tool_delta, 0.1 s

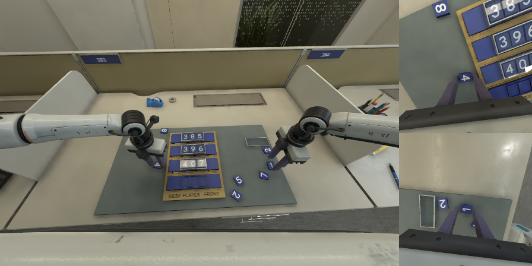R 319 527 253, 0 100 0, 0 0 -100, 45. L -187 541 253, 0 100 -1, 99 0 -16, 44. Base. Head 0 52. Camera 575, 0 79 61, 100 0 0

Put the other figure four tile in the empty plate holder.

L500500504500501500500 B500500500
